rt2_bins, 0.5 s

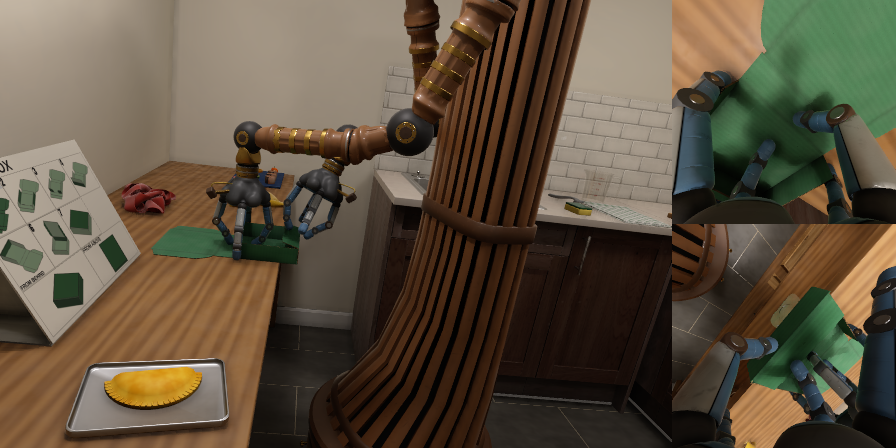R 391 -68 903, 41 8 -91, 88 -30 37, 34, tips 0 -26 179, 143 0 160, 1 28 180, -146 0 157. L 544 -89 859, 0 0 -100, 97 -25 0, 46, tips 0 31 178, 105 0 180, -1 -34 178, -109 0 178. Camera 733 1163 1297, -33 -90 -28, -94 30 13

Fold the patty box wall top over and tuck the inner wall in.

0 131 124 121 139 131 130 210 128 128 128 128 128 128 128 127 127 128 128 128 128 128 128 128 128 128 187 128 128 128 128 128 128 128 128 128 128 128 128
